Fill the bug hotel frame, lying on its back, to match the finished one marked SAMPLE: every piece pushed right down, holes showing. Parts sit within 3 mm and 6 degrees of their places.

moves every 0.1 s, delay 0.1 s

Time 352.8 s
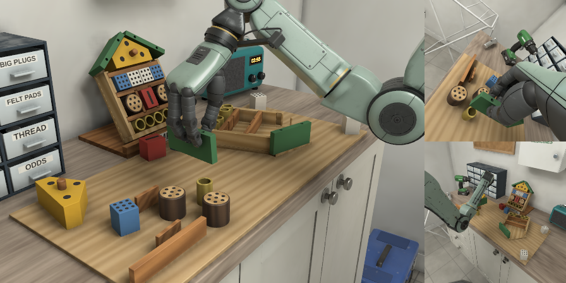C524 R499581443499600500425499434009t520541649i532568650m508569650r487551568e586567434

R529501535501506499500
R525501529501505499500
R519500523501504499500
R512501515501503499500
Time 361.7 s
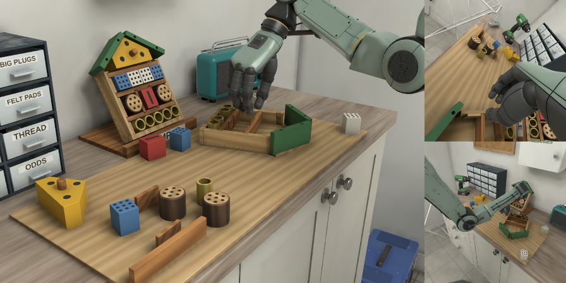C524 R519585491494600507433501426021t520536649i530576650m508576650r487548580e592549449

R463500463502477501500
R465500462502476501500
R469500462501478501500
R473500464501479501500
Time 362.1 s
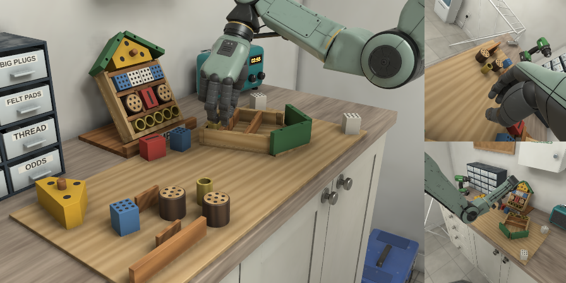C524 R504585474491599508463504407021t520536649i530576650m508576650r487548580e581545447

R480500471501483501500
R486499478501487501500
R493499488500493501500
hold
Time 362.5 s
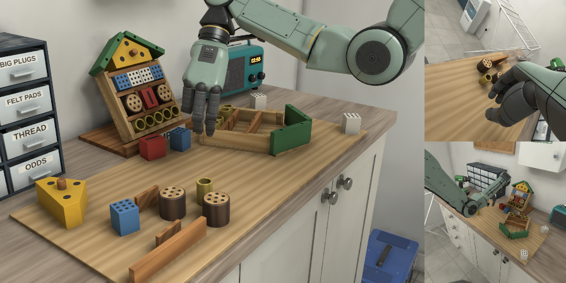C524 R498585464489599508482506402021t520536649i530576650m508576650r487548580e576544445

R500500501
hold
hold
R498500501 B498500500
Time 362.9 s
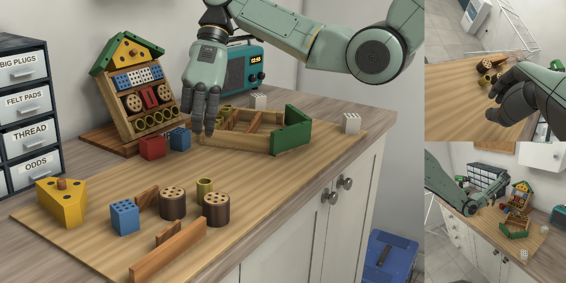C524 R498585464488599507483505402021t520536649i530576650m508576650r487548580e575544445

R496500503 B496500500
R495499505 B493500500
R494499507 B490500500
R492500507 B488500500
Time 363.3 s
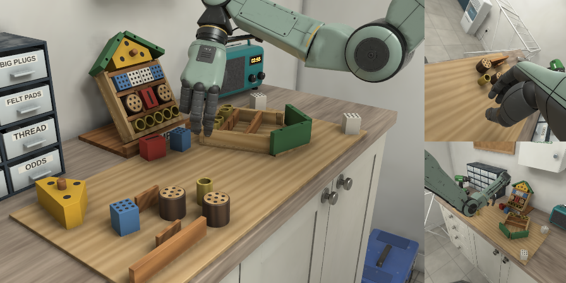C524 R498585464488599507482505402021t520536649i530576650m508576650r487548580e575542444

R491499508 B487500500
R490499509 B487500500
R490500509 B486500500
R490500509 B486500500
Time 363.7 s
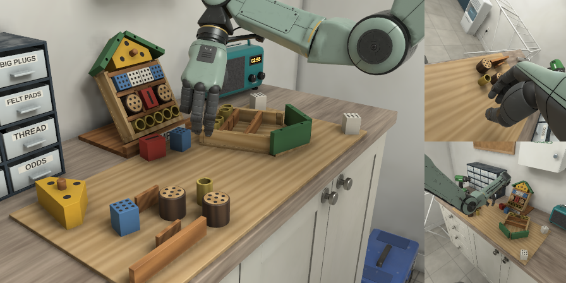C524 R498585464488599507483505402021t520536649i530576650m508576650r487548580e575539444

R491500508 B488500500
R492499507 B490500500
R494500505 B491500500
R495500504 B494500500
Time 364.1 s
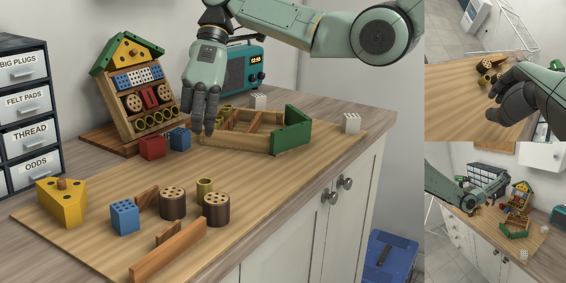C524 R498585464488599507483505402021t520536649i530576650m508576650r487548580e575535444

hold
hold
hold
R494500490501494500500
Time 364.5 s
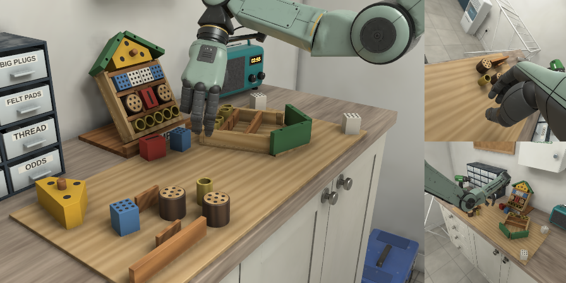C524 R498585464488599507482505402021t520536649i530576650m508576650r487548580e576534443

R488500478501487501500
R483500467502482501500
R481500459502479501500
R481500454502477501500
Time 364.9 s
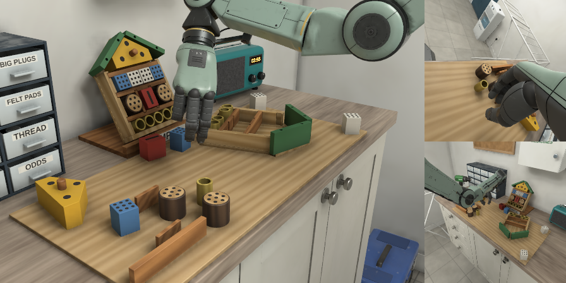C524 R492585453485599507504507400021t520536649i530576650m508576650r487548580e571532440

R483500453502476502500
R486500452501477502500
R488499452501478502500
R490499452501478502500
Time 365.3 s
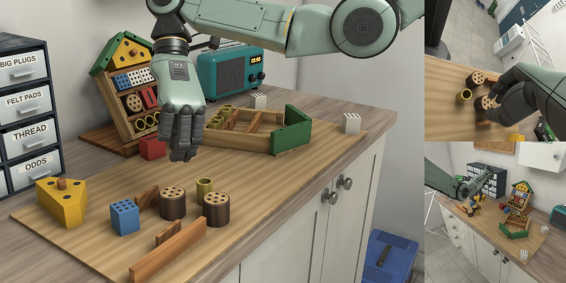C524 R485585429480598503542511410021t520536649i530576650m508576650r487548580e561528428

R492500451500479502500
R494501451500481502500
R497504451500483502500
R499508452500485502500
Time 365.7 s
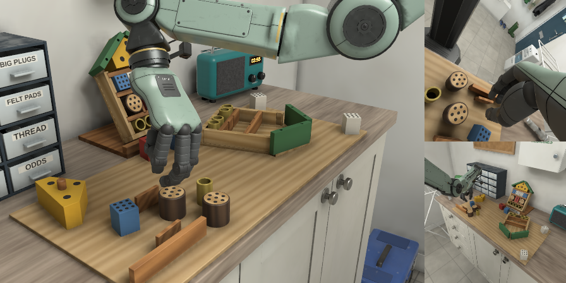C524 R483586406477597497567513427021t520536649i530576650m508576650r487548580e557526416

R500513455500486501500
R501518464499489501500
R501522475499493501500
R501521487
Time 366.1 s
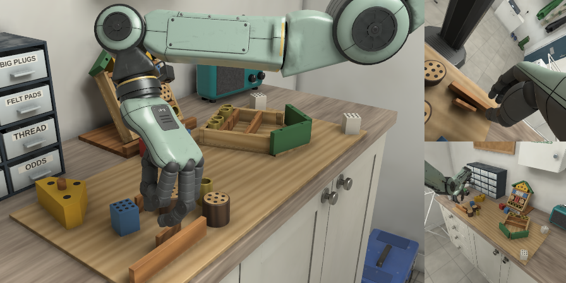C524 R483593391477597493577514438021t520536649i530576650m508576650r487548580e555526409

R501516496500499500500
R501508499
hold
hold
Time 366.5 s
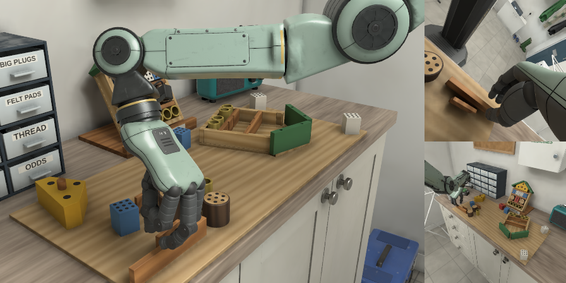C524 R484598389477597493579514440021t520536649i530576650m508576650r487548580e555525407

hold
R500511501
R501522501500500501500
R501524501
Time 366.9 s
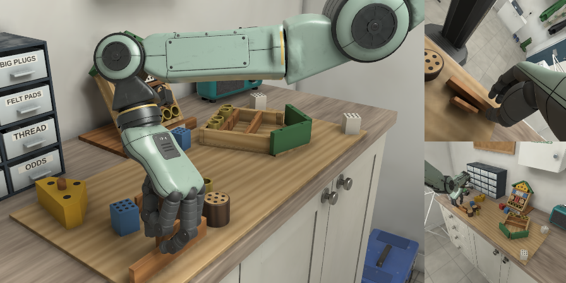C524 R484602389477597493579514440021t520536649i530576650m508576650r487548580e554524407

R501520500
R500511500
hold
hold
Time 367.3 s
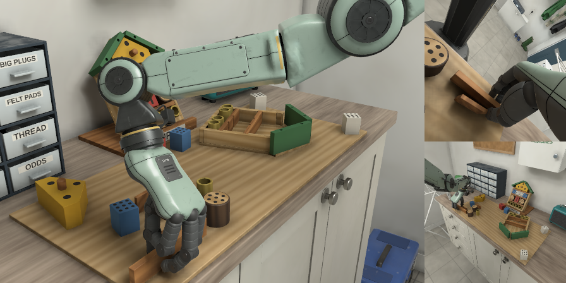C524 R484609389476597493579515440021t520536649i530576650m508576650r487548580e552522407

hold
Rt500503500i500496500m500498500
Rt500506500i500493500m500494500
Rt500506500i500493500
Rt500506499i500493499m500494499
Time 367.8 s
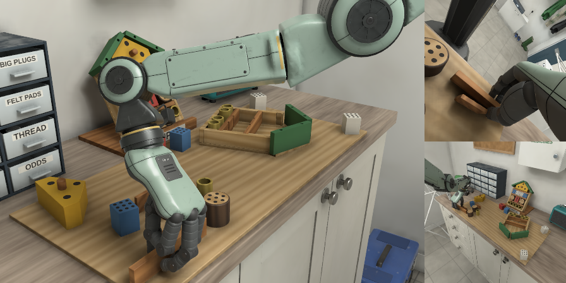C524 R484609389476597493579515440013t520540649i531571651m508572650r487548580e553523407

Rt500501499i500497499m500494499
Rt500506499i500496499m500498499
Rt501516495i499492497m500495497r500500497
R500500500t503526491i498488496m499491495r500500496
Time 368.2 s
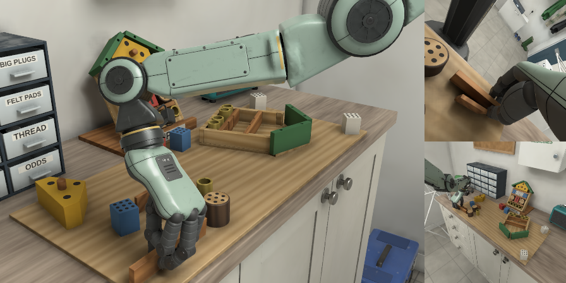C524 R484609389476597493579515440009t519540649i531569650m508569650r487548580e553523407

Rt503527490i497486495m499489495
Rm499488494r500500496
hold
Rr500500497
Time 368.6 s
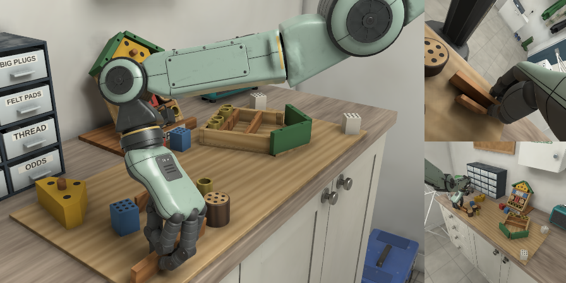C524 R484609389476597493579515440006t519544649i531568650m508570650r487548575e553522407

R500499500r500501497
R500490500
R500479501t504525490r500501497
R500467503500501500500
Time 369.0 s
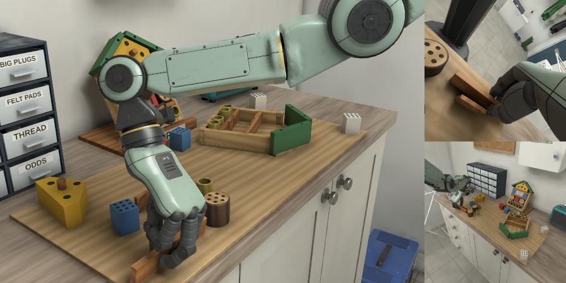C524 R484606389476597493579515440006t519543649i531568651m508569650r487549571e554525407

R499458507499503499500i497486494r500501497
R497459519499507499500
R496466533500511499500
R496476543500516499500r500501499
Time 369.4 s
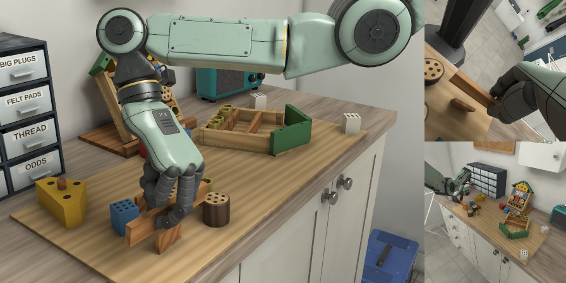C524 R483590393476597494575515436006t519544649i531568650m508569650r487550568e556526409

R496484549499520499500
R498492552499522500500
R499496552499524500500
R502499550499526500500
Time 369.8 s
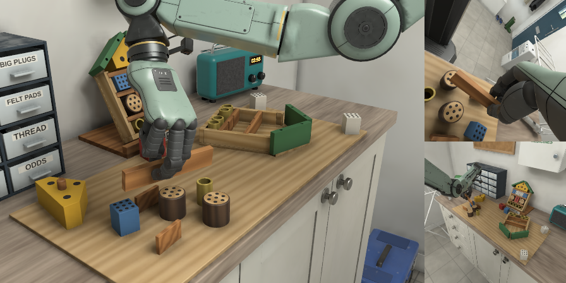C524 R481583414476597500554513417006t519544649i531568650m508569650r487551567e558527420

R503500549500527500500
R506501547500527500500
R508500544499527500500
R509499543499527500500
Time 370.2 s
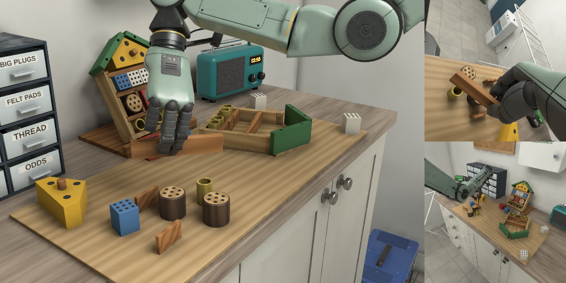C524 R482583438478597509511511401006t519544649i531568650m508569650r487551567e567531433

R510500541499527500500
R511500537500525501500
R512500532500523501500
R510500526500519500500
